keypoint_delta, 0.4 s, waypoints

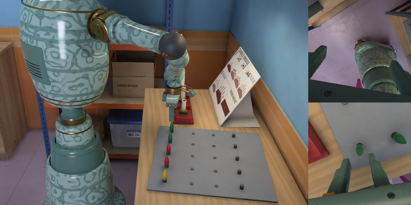R 92 758 1309, -1 100 0, -20 0 -98, 32. L -297 638 1892, 0 100 0, 73 0 -69, 110. Base. Camera 849, 1 47 88, 100 -1 0

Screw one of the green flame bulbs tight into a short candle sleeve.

R500552500501499499501499499 B500500500
